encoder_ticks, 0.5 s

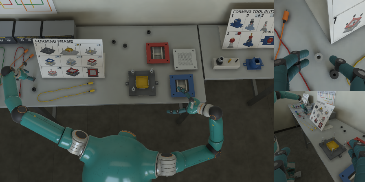R joints 47 61 25 118 -62 89 -110, 397 -217 320, 23 87 -45, 97 -23 4, 126, tips 0 -75 146, 12 74 147, -12 74 147. L joints 60 105 -71 57 -42 64 -150, 421 706 75, 33 -13 -94, -33 -94 1, 44, tips 0 31 145, 12 -30 146, -12 -30 146. Torso joints 441. Base. Camera -107 -57 1784, 33 4 -94, 22 -97 4
2577,2743,2331,3394,1341,3061,798,126,0,-75,146,12,74,147,-12,74,147,2734,3246,1243,2694,1574,2780,341,44,0,31,145,12,-30,146,-12,-30,146,441,0,0,2048

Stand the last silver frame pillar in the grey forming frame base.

2577,2743,2332,3394,1341,3061,798,126,0,-75,146,12,74,147,-12,74,147,2698,3224,1231,2702,1592,2726,325,44,0,30,145,12,-31,146,-12,-31,147,441,0,0,2048
